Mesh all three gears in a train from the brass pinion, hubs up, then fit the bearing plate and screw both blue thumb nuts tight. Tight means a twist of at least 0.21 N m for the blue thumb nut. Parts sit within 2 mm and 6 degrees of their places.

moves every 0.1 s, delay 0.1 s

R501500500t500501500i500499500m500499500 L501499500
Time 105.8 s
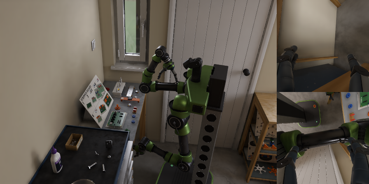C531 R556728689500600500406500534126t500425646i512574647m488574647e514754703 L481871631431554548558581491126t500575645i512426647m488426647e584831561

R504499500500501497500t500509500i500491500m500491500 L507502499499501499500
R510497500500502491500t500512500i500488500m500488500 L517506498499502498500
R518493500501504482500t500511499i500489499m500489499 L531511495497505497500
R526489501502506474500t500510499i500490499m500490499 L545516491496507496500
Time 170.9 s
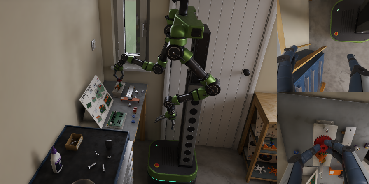C531 R449783792501600500600499505009t500486644i512511646m488513646e545738759 L551812645463592513591539485126t500575645i512426647m488426647e628709624

R502498499
R504498499501500501500
R504498499502500502500
R504501499
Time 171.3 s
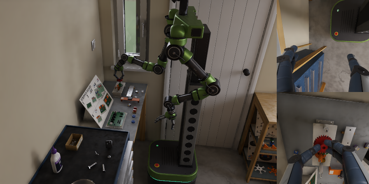C531 R449783792501600500600499505009t500486644i512511646m488513646e545738759 L551812645463592513591539485126t500575645i512426647m488426647e628709624

R502503500
R501505500
R501506500
R501506500i500494498m500493497
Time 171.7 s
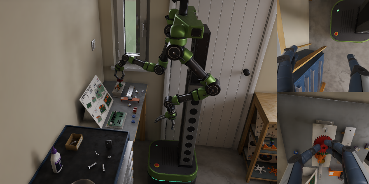C531 R450784792500600501600500505009t500486644i512511646m488513646e547739758 L551812645463592513591539485126t500575645i512426647m488426647e628709624

R501506500
R501506500
R501506500
R501506500
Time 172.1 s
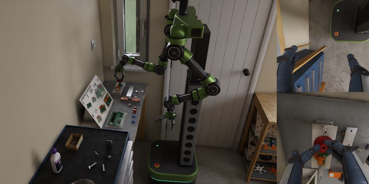C531 R450786792500600501600500505009t500486644i512511646m488513646e547739758 L551812645463592513591539485126t500575645i512426647m488426647e628709624

R502506500
R502506500
R502506500
R502507500
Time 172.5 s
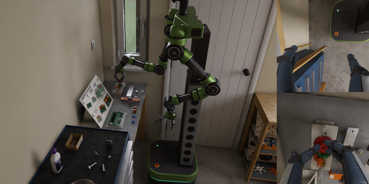C531 R450788792499600501600500505009t500486644i512511646m488512646e547739758 L551812645463592513591539485126t500575645i512426647m488426647e628709624

R502508500
R501500500500500500500
hold
hold
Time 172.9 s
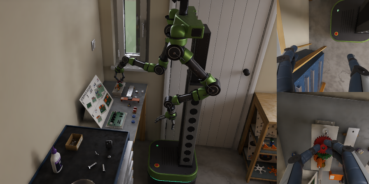C531 R450788792499600501600501505009t500486644i512511646m488512645e547739758 L551812645463592513591539485126t500575645i512426647m488426647e628709624

hold
hold
hold
hold
R501500500500499500500
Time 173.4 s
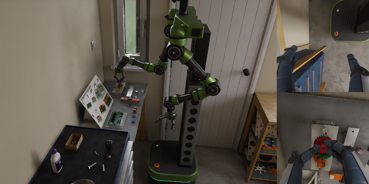C531 R450788792499600501600501505009t500486644i512511646m488512645e548739758 L551812645463592513591539485126t500575645i512426647m488426647e628709624

R501500500500497500500
R501500500500495500500
R501500499500493500500
R501501499500493500500
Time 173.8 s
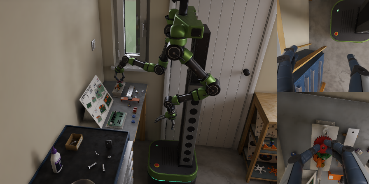C531 R450788792499600501600501508009t500486644i512511646m488512645e547739758 L551812645463592513591539485126t500575645i512426647m488426647e628709624

R501501499500493500500
R502502499500493500500
R501502500500493500500
R501503499
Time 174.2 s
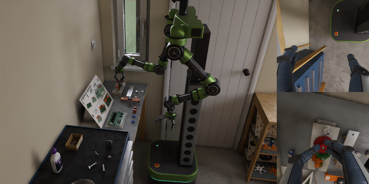C531 R450789792499600501598501517009t500486645i512510646m488512645e547739759 L551812645463592513591539485126t500575645i512426647m488426647e628709624

R501504499
R501504499
R501504500
R501503500
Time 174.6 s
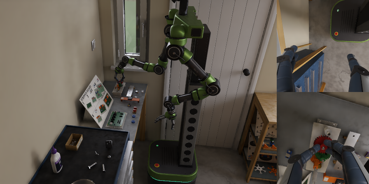C531 R450790792499600501598501519009t500486645i512510646m488512645e547738759 L551812645463592513591539485126t500575645i512426647m488426647e628709624

R501503500
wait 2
Rm500495498
R501502499t500504499i500498499m500498499
R501501499t500499500i500501500m500501500
Rt500498500i500502500m500502500
R500499499t500497500i500503500m500503500
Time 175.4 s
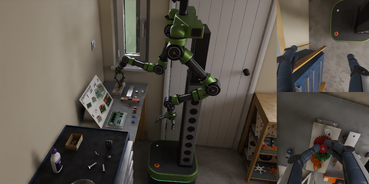C531 R450790792499600501598501519011t500484644i512511646m488513645e547738759 L551812645463592513591539485126t500575645i512426647m488426647e628709624

R500497499t500496500i500504500m500504500
R500493499
R499490499i500503500
R500489500i500505501m500502501
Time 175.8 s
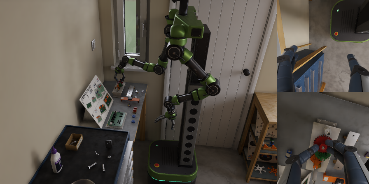C531 R450789792499600501598501519018t500481644i512515646m488517645e547738759 L551812645463592513591539485126t500575645i512426647m488426647e628709624

R500492500t500499501m500502501
Rt500499501m500502501
Ri500502500
Rt500499500m500501500
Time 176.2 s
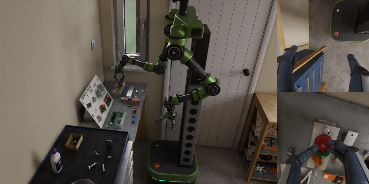C531 R450787792499600501598501519022t500480645i512519647m488519646e547738759 L551812645463592513591539485126t500575645i512426647m488426647e628709624

Rm500501500
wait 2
R500495500e500496500 L501496500e500496500
R500488500e500489500 L501489500e500489500
R500479500e500481500 L501480500e500480500
R501472499e500475500 L500472500e501474500
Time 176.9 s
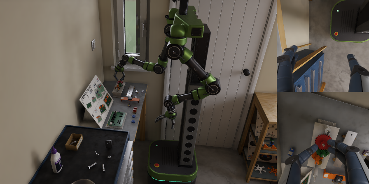C531 R450785792499600501598501519024t500479645i512520646m488520646e546737759 L551810645463592513591539485126t500575645i512426647m488426647e628708624

R501467499e500472500 L500467500e502470500
R501466499e500471500 L500466500e502470500
R501468500e500471500 L500469500e501470500
R500470500e500471500 L501470500e500471500
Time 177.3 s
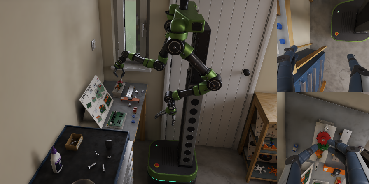C531 R450775791499600501598501519024t500479645i512520646m488520646e546729759 L551799645463592514591539485126t500575645i512426647m488426647e628699624

R500472500e500471500 L501472499e500472500
R500472500e500472500 L501472499e500472500
R501472500e500472500 L500473500e500472500
R501473500e500472500 L500473500e499473500
